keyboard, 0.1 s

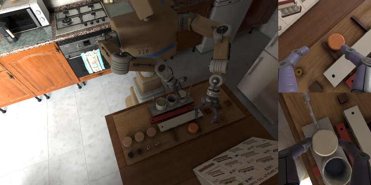R 218 854 572, 53 85 -5, -9 0 -100, 51, tips 0 -34 146, 0 34 146. L 316 848 387, -20 81 -55, -94 0 34, 70, tips 0 43 146, 0 -43 147. Base. Camera 963, -6 82 57, 100 7 0

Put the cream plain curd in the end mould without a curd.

R> x14 thumb 0 -6 1 index 0 9 2 L> x1
